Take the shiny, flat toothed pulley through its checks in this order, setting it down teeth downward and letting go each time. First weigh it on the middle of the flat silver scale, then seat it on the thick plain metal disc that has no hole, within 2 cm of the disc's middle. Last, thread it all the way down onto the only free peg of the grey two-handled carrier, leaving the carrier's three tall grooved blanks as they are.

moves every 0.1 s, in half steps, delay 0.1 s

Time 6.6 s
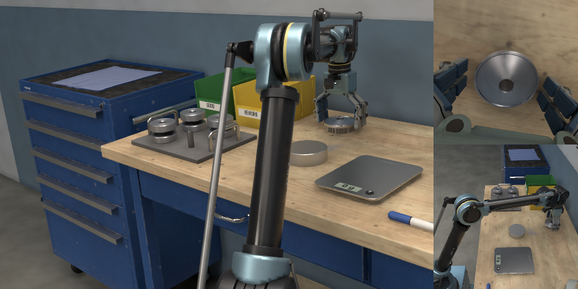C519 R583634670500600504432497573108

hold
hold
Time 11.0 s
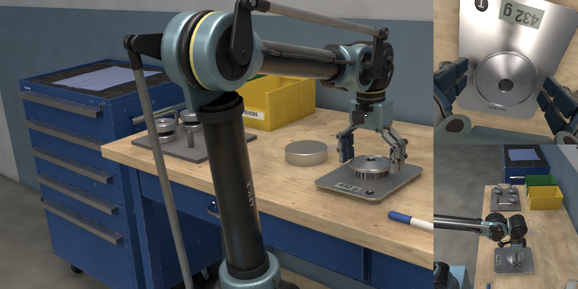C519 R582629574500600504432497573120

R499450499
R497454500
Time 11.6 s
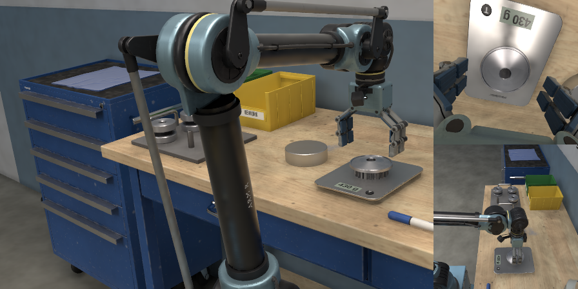C519 R582619574500600504432497573120

hold
hold
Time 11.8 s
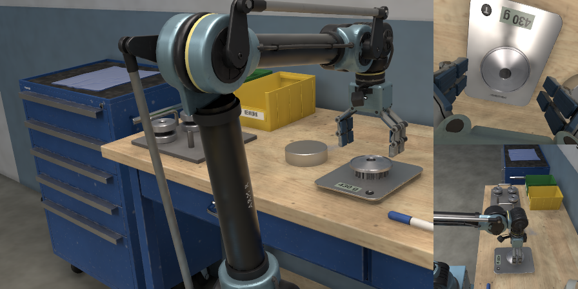C519 R582619574500600504432497573120

R500520497
R501542499
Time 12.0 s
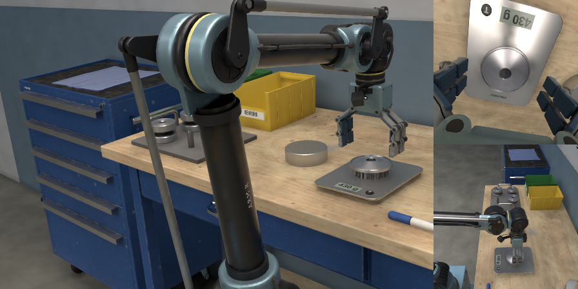C519 R582619574500600504432497573120

R501546499
R499536499
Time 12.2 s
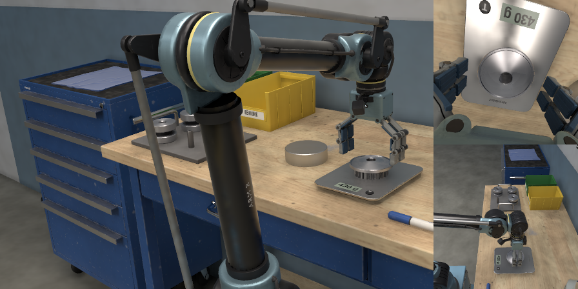C519 R582626574500600504432497573120

R499520499
hold
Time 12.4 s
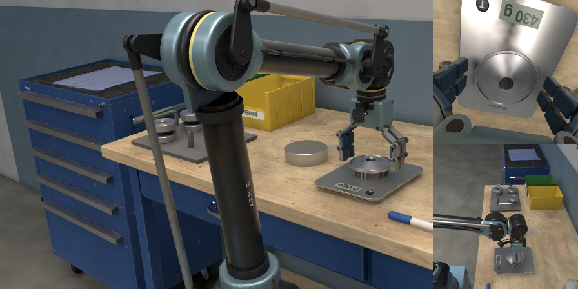C519 R582629574500600504432497573120

hold
R499496499500500500461
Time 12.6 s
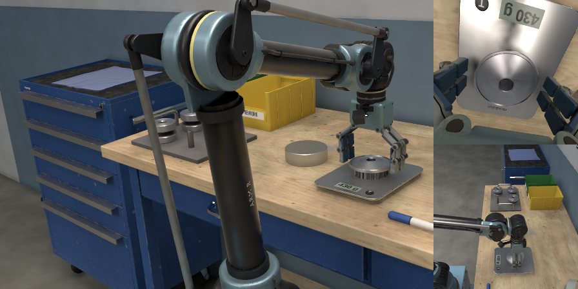C519 R582629574500600504432497573120

hold
hold
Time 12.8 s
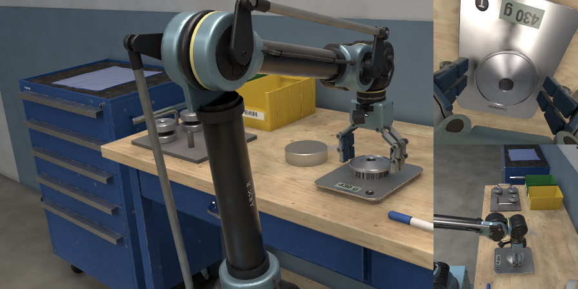C519 R582629574500600504432497573115

hold
hold
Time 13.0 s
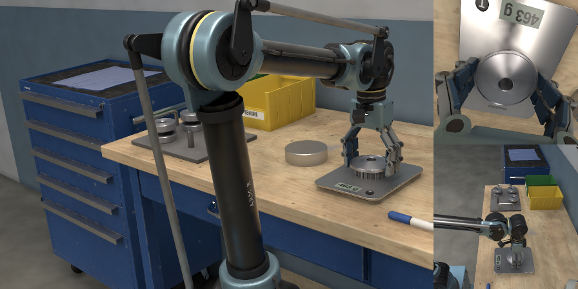C519 R582629574500600504432497573096

hold
R499498499
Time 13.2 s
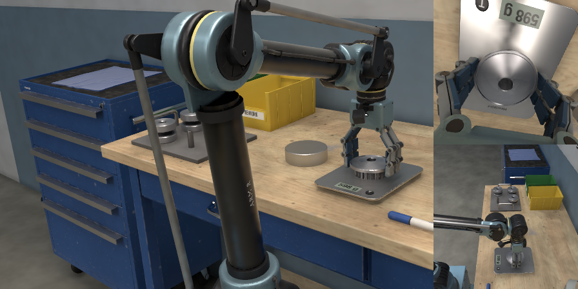C519 R582629574500600504432497573096

R499488499
R499474499
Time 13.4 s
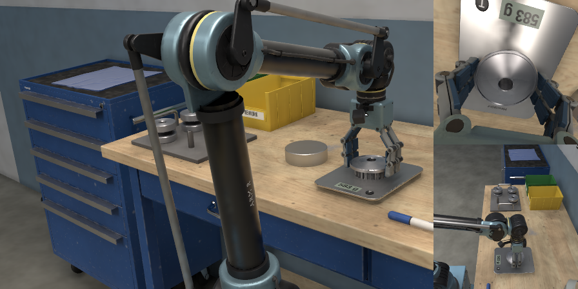C519 R582629574500600504432497573096

R497458497
R497450497
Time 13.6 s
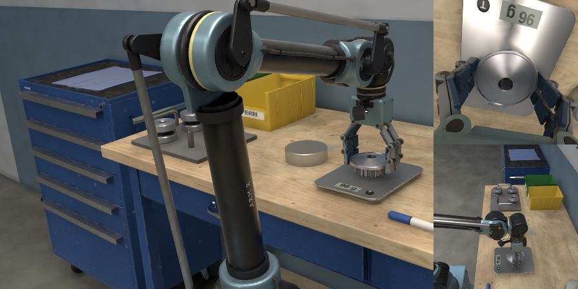C519 R582626574500600504432497573096

R497454497
R499466499
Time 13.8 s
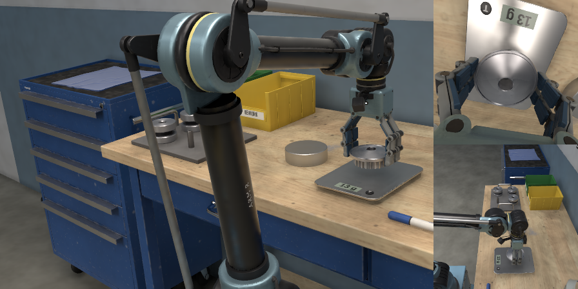C519 R582621574500600504432497573096

R499480499
hold
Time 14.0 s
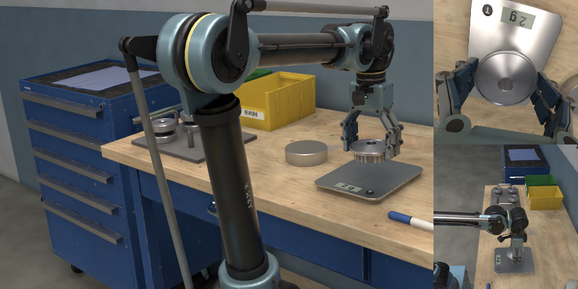C519 R582618574500600504432497573096

hold
hold
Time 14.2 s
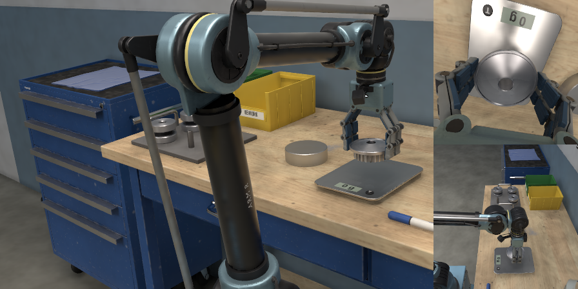C519 R582618574500600504432497573096

R485488516
R470480535
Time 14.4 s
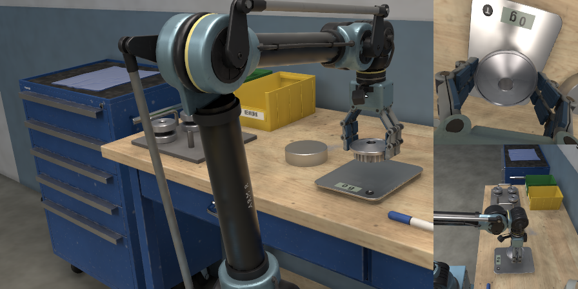C519 R582618574500600504432497573096

R453478557
R442482572
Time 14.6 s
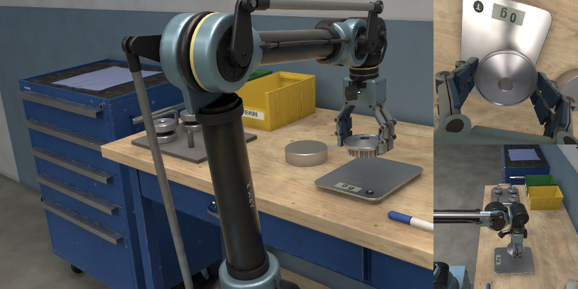C519 R578616579501600504432498573096

R435488582
R434490586
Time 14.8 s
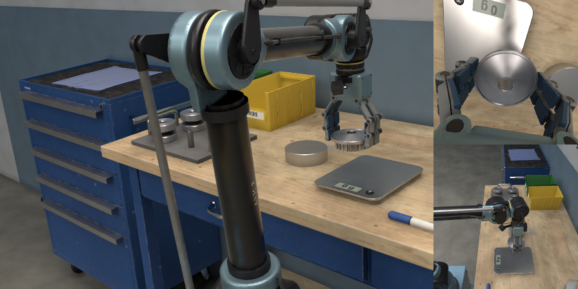C519 R570614590501600503432498573096

R434494586
R434498586
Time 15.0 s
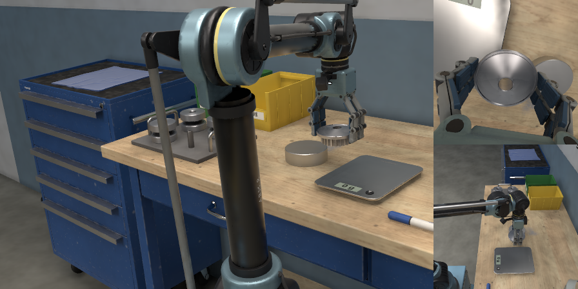C519 R565614597501600503432498573096

R435508582
R439522574
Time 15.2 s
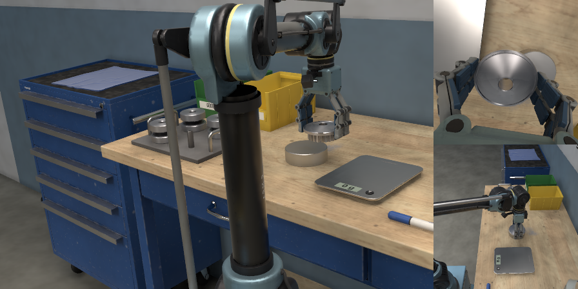C519 R558615606501600503432498573096

R455536551
R474542528
